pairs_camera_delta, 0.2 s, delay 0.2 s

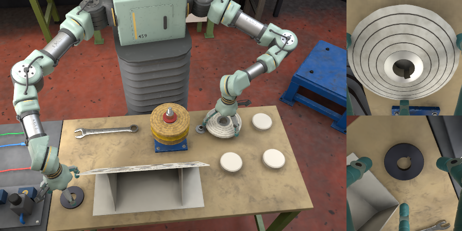R -390 270 1109, 0 59 81, -57 -66 49, 106, tips 0 -61 147, 53 30 147, -53 30 147. L 221 26 1343, 0 59 81, 60 64 -47, 142, tips 0 84 144, 75 -43 144, -72 -41 145. Base. Camera 1936, 0 -59 -80

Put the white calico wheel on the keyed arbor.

R: position x=+0 y=+0 z=+0 grip=+1 thumb thumb_x=+0 thumb_y=+0 thumb_z=+0 index index_x=+0 index_y=+0 index_z=+0 middle middle_x=+0 middle_y=+0 middle_z=+0 | L: position x=-17 y=-33 z=-55 rotation rx=-0.1 ry=+7.5 rz=+10.2 grip=-4 thumb thumb_x=+0 thumb_y=-26 thumb_z=+6 index index_x=-42 index_y=+23 index_z=+8 middle middle_x=+39 middle_y=+22 middle_z=+7
